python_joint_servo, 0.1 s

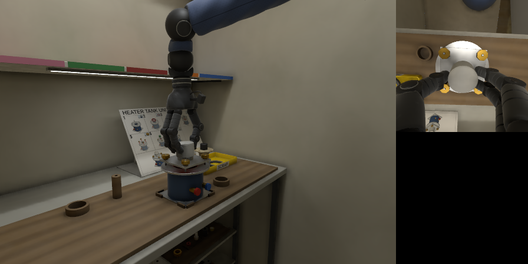R joints 112 24 -128 82 -67 27 56, 880 -199 177, -8 1 -100, 1 100 1, 48, tips 0 -36 176, 15 35 178, -15 35 178. Torso joints 724. Base. Camera 369 310 344, 66 -73 -17, -74 -67 1
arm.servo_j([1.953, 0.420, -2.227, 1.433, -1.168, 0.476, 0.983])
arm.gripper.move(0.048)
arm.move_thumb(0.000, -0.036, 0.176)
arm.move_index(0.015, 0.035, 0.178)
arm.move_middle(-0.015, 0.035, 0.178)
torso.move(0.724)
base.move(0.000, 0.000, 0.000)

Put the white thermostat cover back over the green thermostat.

arm.servo_j([1.958, 0.446, -2.216, 1.485, -1.141, 0.411, 1.017])
arm.gripper.move(0.034)
arm.move_thumb(0.000, -0.013, 0.168)
arm.move_index(0.015, 0.016, 0.173)
arm.move_middle(-0.015, 0.016, 0.173)
